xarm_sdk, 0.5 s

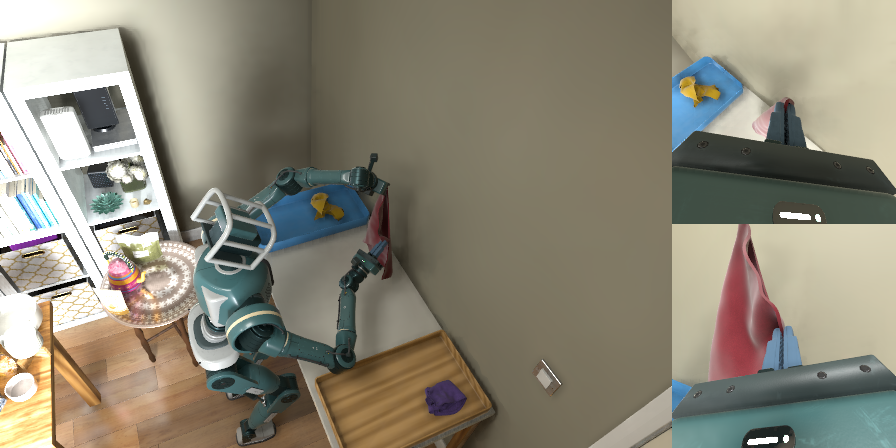R 610 11 1087, 82 38 44, 28 -92 28, 3. L 628 115 1289, 65 35 -68, 51 -86 5, 3. Base. Camera -39 -993 2451, 28 62 -73, 93 -36 4
right.set_servo_cartesian([610.4, 10.6, 1087.2, 32.4, -58.9, 168.3])
right.set_gripper_position(20)
left.set_servo_cartesian([628.0, 114.8, 1288.5, 176.0, -47.1, 33.8])
left.set_gripper_position(20)
base.move(0.0, 0.0, 0.0)

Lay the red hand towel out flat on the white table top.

right.set_servo_cartesian([619.6, -16.1, 1107.8, 58.3, -47.2, 156.7])
right.set_gripper_position(0)
left.set_servo_cartesian([633.7, 123.4, 1288.9, 166.4, -39.5, 37.5])
left.set_gripper_position(0)
